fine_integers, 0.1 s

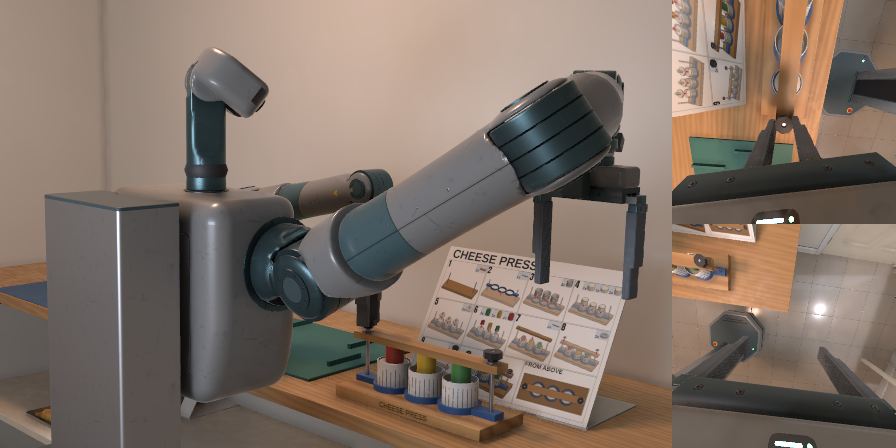R 352 -482 330, 0 0 -100, 0 -100 0, 128. L 509 87 150, 0 0 -100, -97 -25 0, 30. Base. Camera -814 -1181 592, 69 71 -14, 72 -70 1
35207,-48232,32999,-31395,-1,34,12800,50879,8702,14981,24845,-19208,-5,3043,0,0,0

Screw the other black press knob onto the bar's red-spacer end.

35184,-48252,33001,-31406,-1,15,12800,50872,8675,15001,25740,-17995,-25,4443,-13,-12,3
